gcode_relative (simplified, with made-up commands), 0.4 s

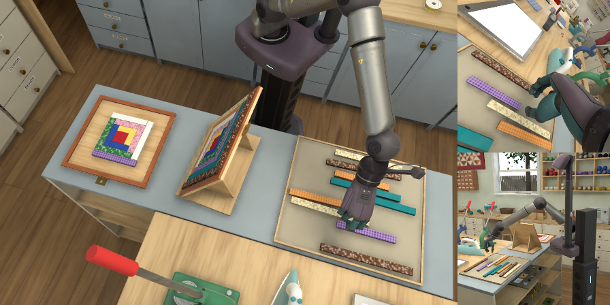R 384 592 995, -2 -1 -100, 88 47 -2, 28, tips 15 25 124, 24 68 125, 6 68 125, -10 40 66, -21 39 59. Base. Camera 819 525 1894, -33 -31 -89, -70 72 1

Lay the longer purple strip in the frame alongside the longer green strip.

G91 G1 X-27.9 Y52.5 Z-39.6 A0.4 B-0.6 C0.1 S28.3
